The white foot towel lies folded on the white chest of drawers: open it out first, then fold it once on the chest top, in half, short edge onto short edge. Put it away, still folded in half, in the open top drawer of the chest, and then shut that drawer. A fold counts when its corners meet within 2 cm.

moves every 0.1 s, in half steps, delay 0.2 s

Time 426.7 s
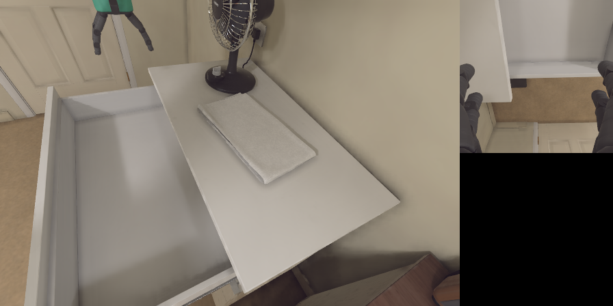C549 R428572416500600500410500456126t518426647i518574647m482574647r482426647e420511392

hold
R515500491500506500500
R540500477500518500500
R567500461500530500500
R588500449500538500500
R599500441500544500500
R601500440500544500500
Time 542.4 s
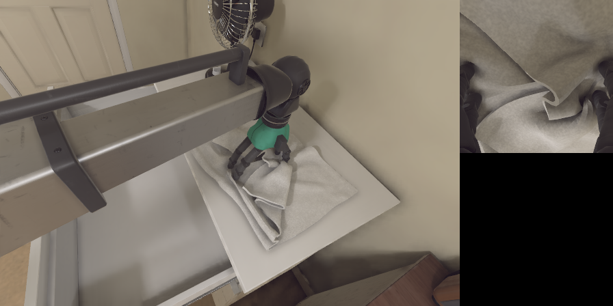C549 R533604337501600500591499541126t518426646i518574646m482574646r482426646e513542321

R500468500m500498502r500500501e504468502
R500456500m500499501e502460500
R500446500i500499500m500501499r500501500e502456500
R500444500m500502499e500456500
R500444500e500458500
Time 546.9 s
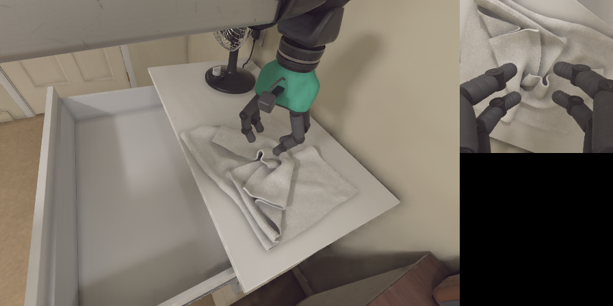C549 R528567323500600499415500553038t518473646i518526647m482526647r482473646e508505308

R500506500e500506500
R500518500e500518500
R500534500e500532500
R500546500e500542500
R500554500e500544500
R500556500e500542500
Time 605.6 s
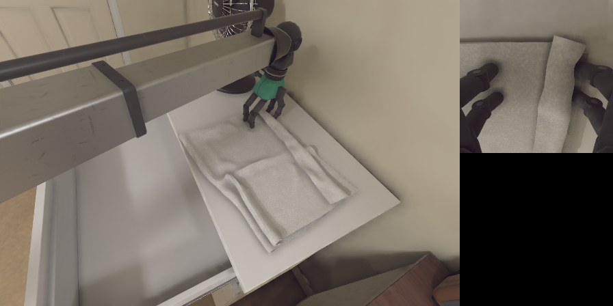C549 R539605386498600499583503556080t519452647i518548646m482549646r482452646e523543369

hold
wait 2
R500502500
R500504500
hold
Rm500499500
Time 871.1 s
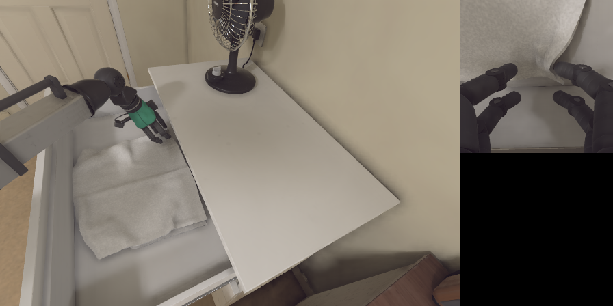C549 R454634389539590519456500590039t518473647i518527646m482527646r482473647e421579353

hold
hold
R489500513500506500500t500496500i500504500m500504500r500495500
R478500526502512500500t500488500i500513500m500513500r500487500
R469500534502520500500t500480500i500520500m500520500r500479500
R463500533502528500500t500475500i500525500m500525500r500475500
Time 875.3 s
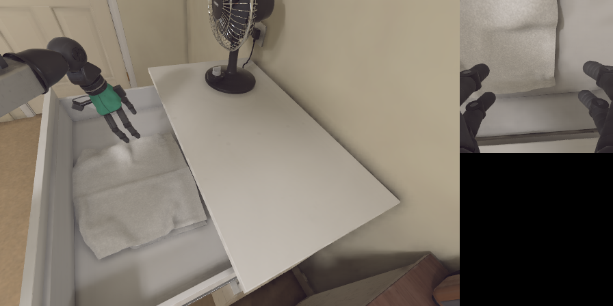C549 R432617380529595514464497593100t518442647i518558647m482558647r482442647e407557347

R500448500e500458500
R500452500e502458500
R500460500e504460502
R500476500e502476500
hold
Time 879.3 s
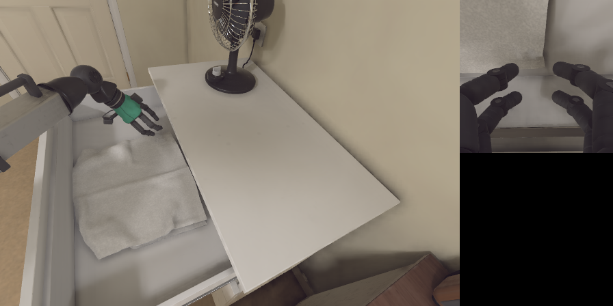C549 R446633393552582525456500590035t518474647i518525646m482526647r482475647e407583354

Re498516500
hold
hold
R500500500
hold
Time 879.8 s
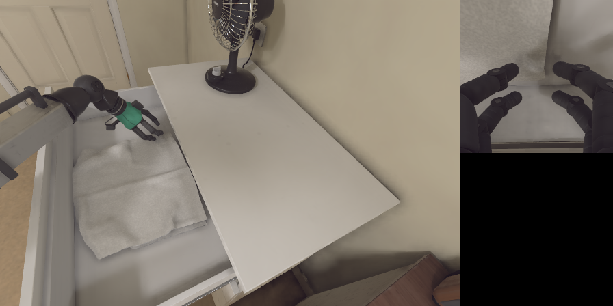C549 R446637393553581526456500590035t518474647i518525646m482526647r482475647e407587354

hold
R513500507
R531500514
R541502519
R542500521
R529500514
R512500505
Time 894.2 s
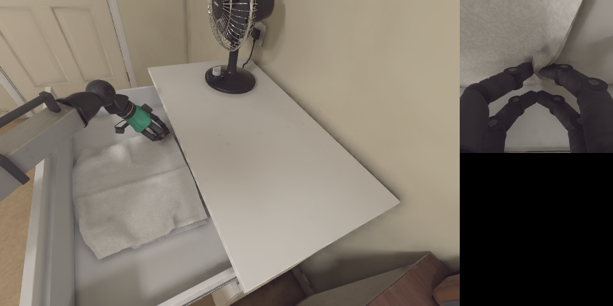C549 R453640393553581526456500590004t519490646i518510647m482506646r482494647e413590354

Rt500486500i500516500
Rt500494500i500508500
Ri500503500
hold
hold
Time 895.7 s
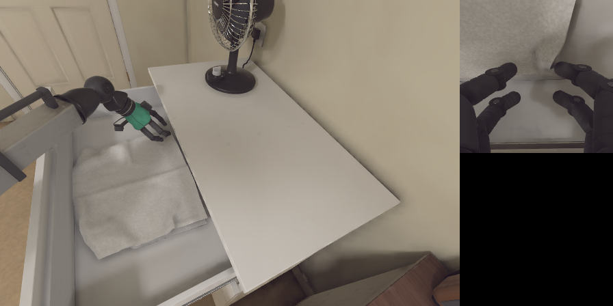C549 R453635393553581526456500590039t519472647i518527646m482527646r482473647e413585354

hold
hold
hold
hold
R485504507498504504500t500495500i500505500m500506500r500495500
R471508514497510508500t500487500i500514500m500514500r500486500
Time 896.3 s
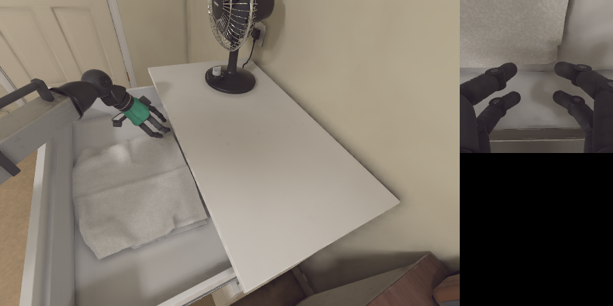C549 R453632393553581526456500590039t519472647i518527646m482527646r482473647e413582354

R463512517497518510500t500479500i500521500m500521500r500479500
R459516515497526514500t500475500i500526500m500525500r500474500
R463516511497530514500m500519500
R469512508499530512500
R476510504499530510500
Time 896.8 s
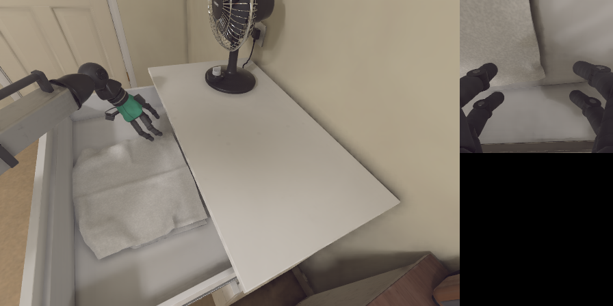C549 R443636397548587514474499597093t519445647i518554647m482554647r482446647e407582364

R484508503499530508500
R490506501502524506500
R494504500502516504500
R498502500500508502500
hold
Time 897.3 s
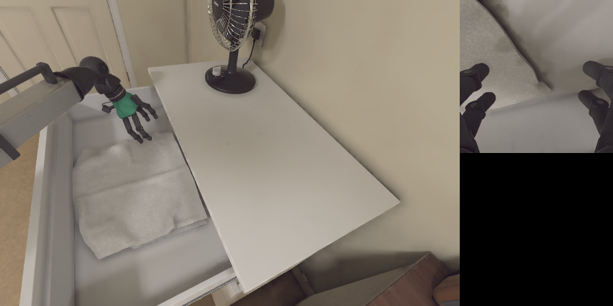C549 R438638397544590503498497600099t519442647i518557647m482558647r482442647e405582371

hold
R500498500
R500492500
R500482500e498482500
R500468500e500468500
R500456500e496460500
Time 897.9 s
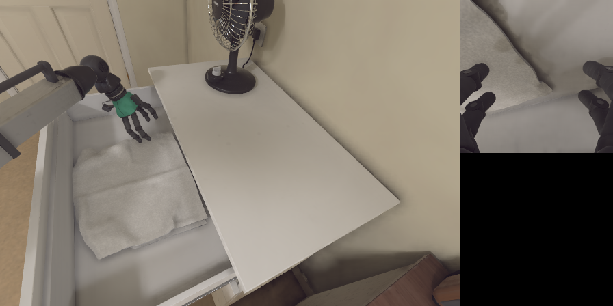C549 R438636397544590503499498600099t519442647i518558647m482558647r482442647e405580371

R500446500e494456500
R500444500e492456499
R500446500e494458500
R500446500e496458500
R500448500e498458500
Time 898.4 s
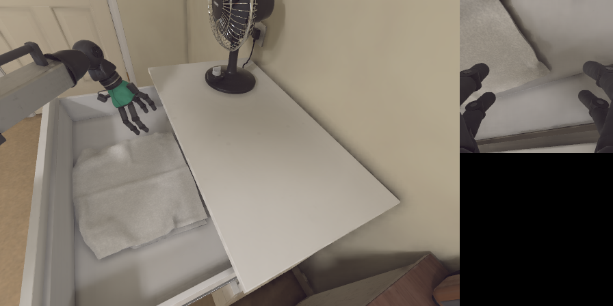C549 R438624397545589503499497600099t519442647i518558647m482558647r482442647e405568371

R500448500e500458500
R500446500e498458500
R500448500e498458500
R500448500e500458500
R500452500e502458500
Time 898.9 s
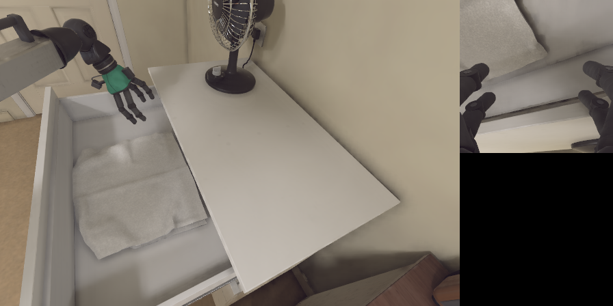C549 R438612397545589503499497600099t519442647i518558647m482558647r482442647e405556371

R500462500e506458500
R500476500e506474500
hold
hold
R500504472500494502500
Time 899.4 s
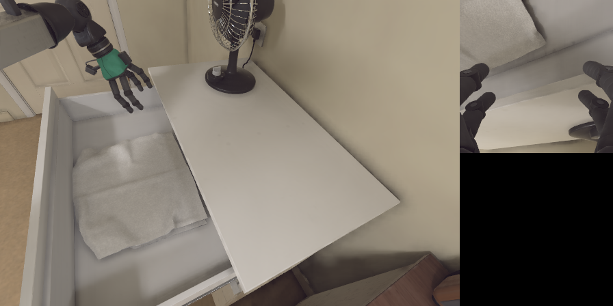C549 R438602397544590503499498600099t519442647i518558647m482558647r482442647e405547371

R499506440500486506500
R499506410499478508500
R500508392499474510500
R505506382499474510500
R511506383499476508500
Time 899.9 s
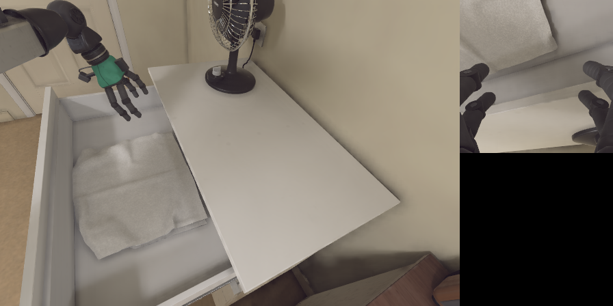C549 R438604382539592507487498599099t519442647i518558647m482558647r482442647e408547350

R519506385499480508500
R527504386497482508500
R535504388496484506500
R542504393496488504500
R548504395496490504500
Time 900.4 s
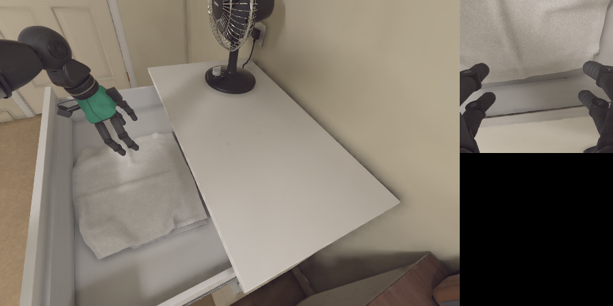C549 R443605350529595513467497594099t519442647i518558647m482558647r482442647e416547316

R550504396496492504500
R552504394496494504500
R552504396496494504500
R552502396496494502500
R548502399496496502500
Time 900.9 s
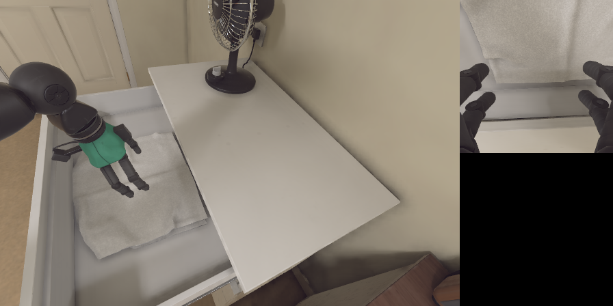C549 R457607320524596513458498591099t519442647i518558647m482558647r482442647e429547289

R536502421496500502500
R526500446496500502500
R514500473
hold
hold
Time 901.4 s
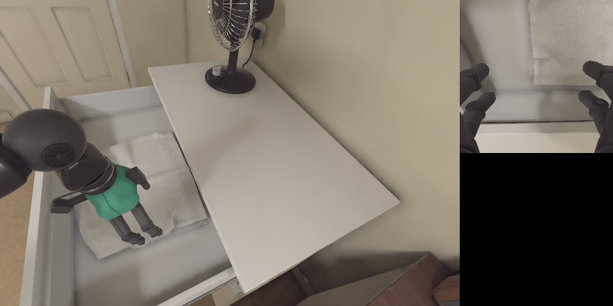C549 R467607299522597511456500590099t519442647i518558647m482558647r482442647e437547274

hold
R525506518495500512500t500507500i500496500m500497500r500504500
R549512538488500525500t500515500i500488500m500489500r500512500
R561512547486500529500t500513500i500488500m500489500
R553504542488500527500t500507500i500488500m500489500r500512500
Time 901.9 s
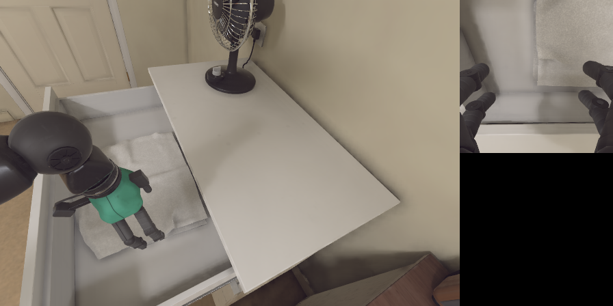C549 R471608301516598508456500590094t519446647i518556647m482556647r482444647e447547281

R532500525493500515500i500488500m500489500r500512500
Rt500502500i500488500m500488500r500512500
Rt500504500i500488500m500488500r500512500
Rt500507500i500488500m500488500r500512500
Rt500511500i500495500m500490500r500505500
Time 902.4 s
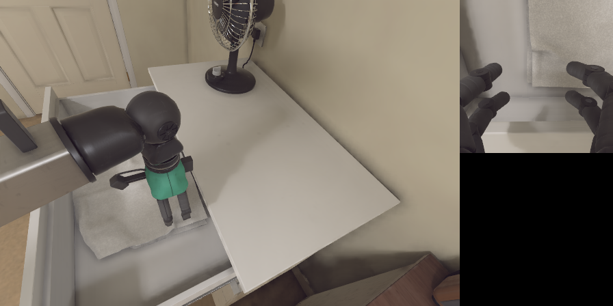C549 R479609308500600500456500590063t519457647i518536647m482538647r482463647e461547290

R500500500t500512500i500495500m500495500r500505500
R502508500t500501499m500498499e504508502
R500524500t500507498i500485496m500486496r500516496e504524502
R500540500t500505500i500499500m500498500r500502500e502538502
R500550500t500510498i500489497m500489497r500511497e502544502
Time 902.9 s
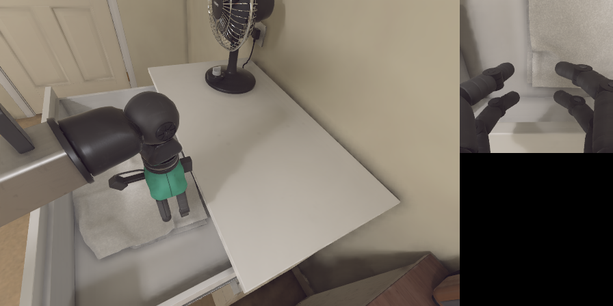C549 R480610308501600500456500590043t519468646i518527647m482527646r482473647e461550290

R500558500t500518495i500480492m500479492r500520492e502544502
R500556500t500499501i500505501m500505501r500495501e502542502
R500556500e502542502
R500554500r500484505e502542502
R500556500e502542502
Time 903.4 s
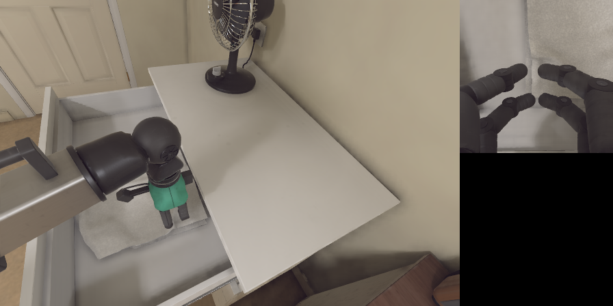C549 R479623308501600500456500590019t519480645i518515644m482515644r482486644e461562290

R500556500e502542502
R500550500e502542502
R500536500e502536502
hold
hold
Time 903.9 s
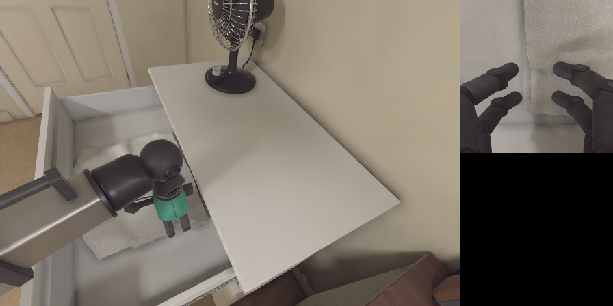C549 R479635308501600500456500590036t519474647i518526646m482526646r482475647e461574290

hold
R500506502e502506502
R500518500e502518502
R500532500e502530500
R500534500e502534500
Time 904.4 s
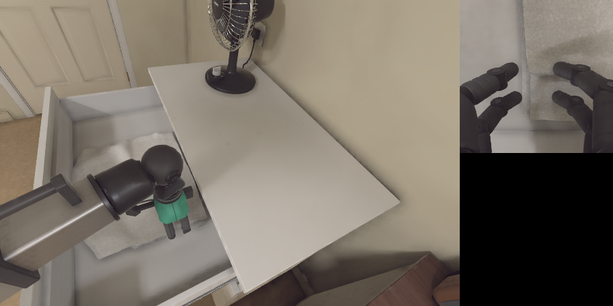C549 R479637308501600500456500590036t519474647i518526646m482526646r482475647e461576291

R500524500e502524502
R500508500
hold
hold
hold
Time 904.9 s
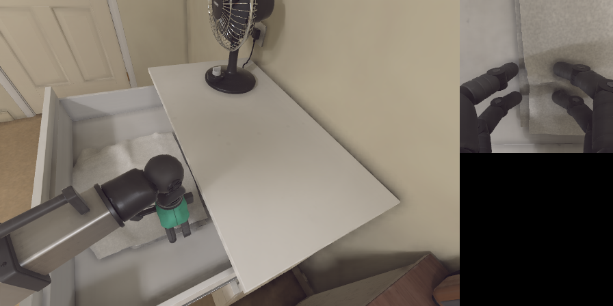C549 R479643308501600500456500590036t519474647i518526646m482526646r482475647e461581291

Rt500504500i500497500m500497500r500504500
Rt500505500i500496500m500496500r500505500
Rt500505500i500496500m500496500r500505500
Rt500505500i500496500m500496500r500505500
Rt500505500i500496500m500496500r500505500
Rt500505500i500496500m500496500r500505500
Rt500505500i500496500m500496500r500505500
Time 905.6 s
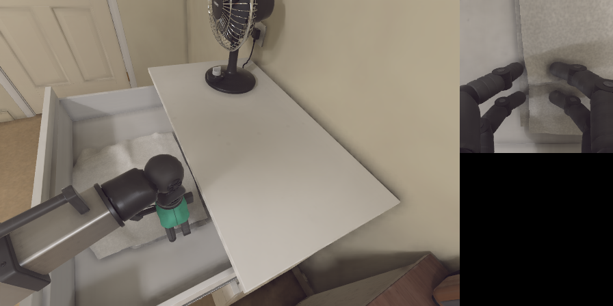C549 R479643308501600500456500590024t519481647i518521646m482521646r482481647e461581291

Rt500505500i500496500m500496500r500505500
Rt500505500i500496500m500496500r500505500
Rt500505500i500495500m500496500r500505500
Rt500505500i500495500m500496500r500506500
Rt500505500i500495500m500496500r500506500
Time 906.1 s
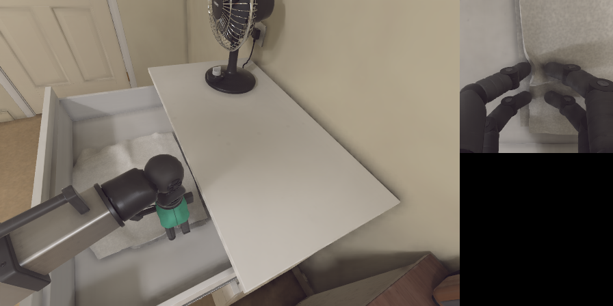C549 R479643308501600500456500590011t519489647i518516646m482515646r482488647e461581291

Rt500505500i500495500m500496500r500506500
Rt500506500i500495500m500496500r500506500
Rt500506499i500494499m500495500r500506499
Rt500506499i500493499m500495500
Rt500503499i500497499m500494500r500505499
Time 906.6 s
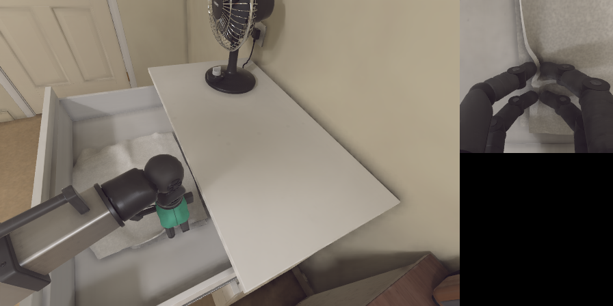C549 R479643308501600500456500590001t519494648i518512648m482511647r482495648e461581291

Rm500492499
Rm500491498
Rt500504498i500496498m500495498
Rt500508496i500490496m500490495r500510495
Rt500511495i500485494m500485493r500515492
Rt500513493i500482492m500482491r500518490
Rt500513494r500516492
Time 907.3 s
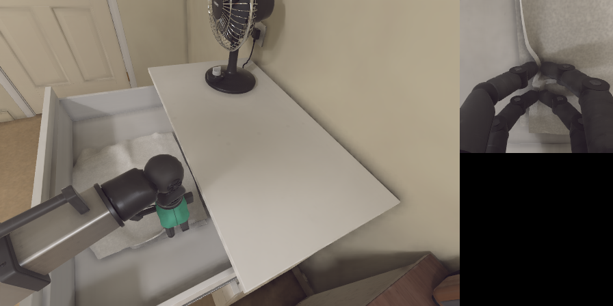C549 R479643308501600500456500590001t519495648i518512648m482507647r482497648e461581291

R500498500
R500492500
R500486500e502486502
R500488500e502488502
hold
hold
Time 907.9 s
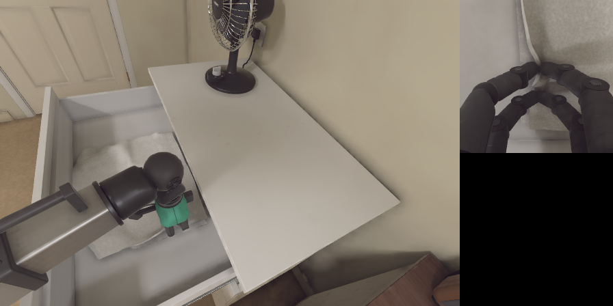C549 R479640308501600500456500590000t519496648i518512647m482507647r482497648e461579291

R498500498
R496500496
R493500491
R493500489
R493500489
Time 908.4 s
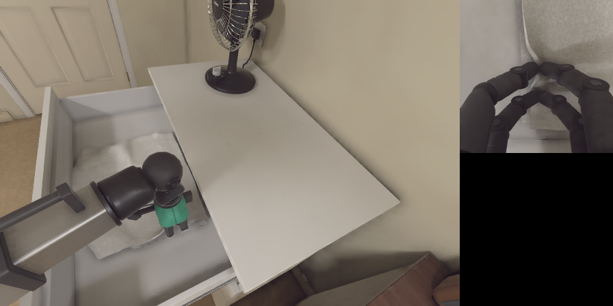C549 R479640307501600500456500590000t519496648i518512647m482507647r482497648e460579289

R493500489
R493500491
R494500496
R498500498
hold
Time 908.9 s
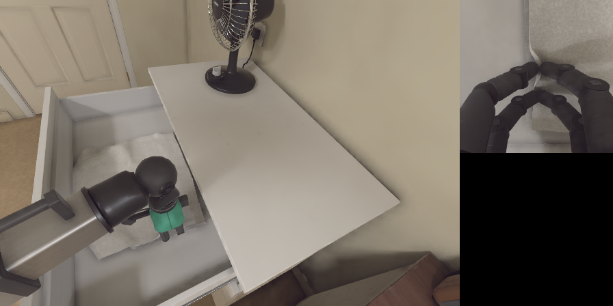C549 R477640305501600500456500590000t519496648i518512647m482507647r482497648e458579287

hold
hold
R498500494
R499500490
hold
R500500498
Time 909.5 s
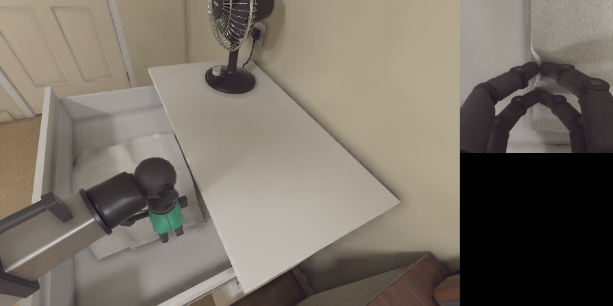C549 R477640303501600500456500590000t519496648i518512647m482507647r482497648e458579286

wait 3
R500504500
R500508500
R500508500
hold
hold
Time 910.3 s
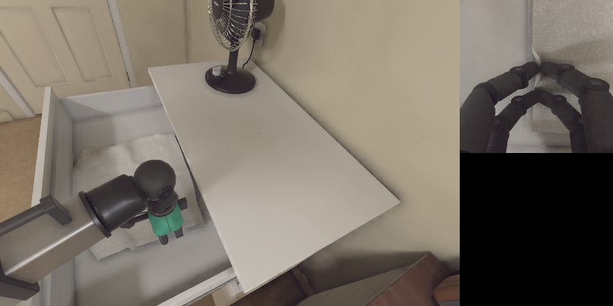C549 R477642303501600500456500590000t519496648i518512647m482507647r482497648e458580286

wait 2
Rt500507496i500488495m500490495r500510494
Rt500492498i500502498m500505498r500493498
Rt500480499i500513499m500517499r500479499
Rt500478500i500516500m500519500r500477500
Rt500485500
hold
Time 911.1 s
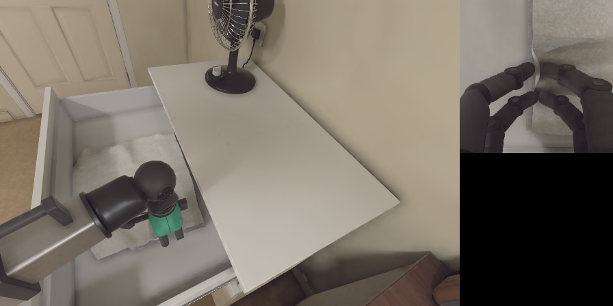C549 R477642303501600500456500590019t519483647i518518646m482516646r482486646e458580286

Rt500499500i500502500r500497500
hold
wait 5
R500496500
R500484500e502484500
R500468500e502468500
